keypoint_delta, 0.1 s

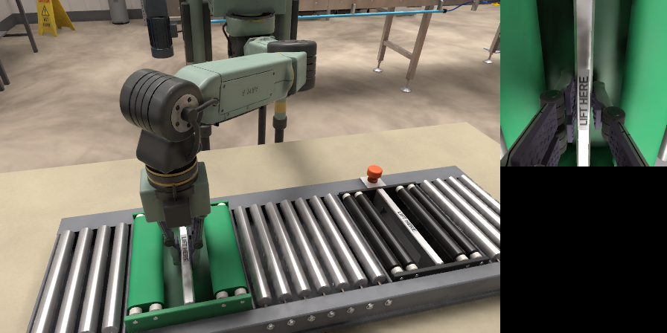R -96 415 356, 0 100 1, -98 0 -21, 14. Base. Camera 1307, 0 58 81, 100 -1 0

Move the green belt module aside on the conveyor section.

R508454504487501495514501501 B500500500
